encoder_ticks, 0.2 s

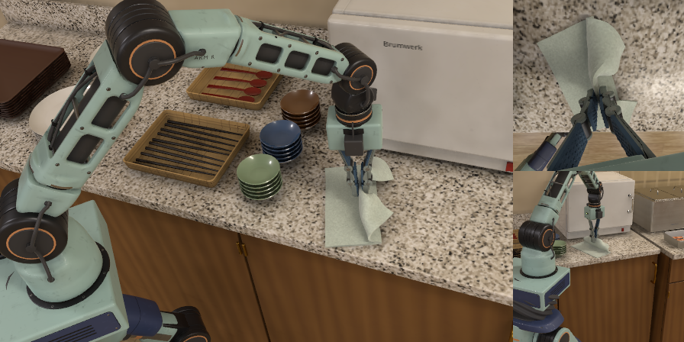R joints 7 41 10 86 -9 54 -55, 597 -3 884, 2 -1 -100, 87 -49 2, 6. Torso joints 313. Camera 262 -741 1734, 13 71 -69, 93 -33 -16
2128,2510,2165,3022,1949,2658,1427,6,313

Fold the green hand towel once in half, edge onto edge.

2127,2510,2169,3068,1942,2615,1419,7,313
